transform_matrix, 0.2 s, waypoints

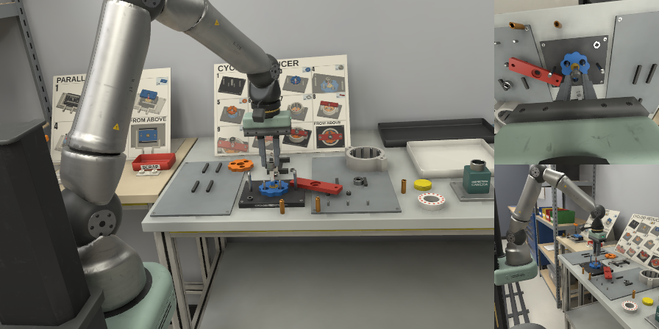R 426 -278 89, 0 0 -100, 0 100 0, 21. Base. Camera -603 -403 518, 91 16 -39, 14 -99 -10
matrix: -1.000 -0.004 -0.001 0.426 -0.004 1.000 0.003 -0.278 0.001 0.003 -1.000 0.089; gripper: 0.021
base: 0.000 0.000 0.000

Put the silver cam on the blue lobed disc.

matrix: -1.000 -0.003 -0.001 0.426 -0.003 1.000 0.002 -0.277 0.001 0.002 -1.000 0.086; gripper: 0.000
